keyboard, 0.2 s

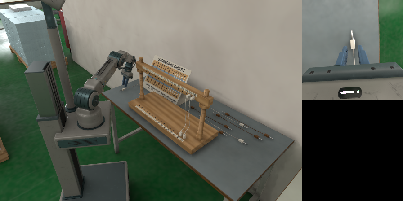R -230 926 1655, -26 94 -22, -64 1 77, 26. Base. Camera 977, 0 55 83, 100 0 0

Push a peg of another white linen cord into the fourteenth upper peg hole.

> a3 f15 s3
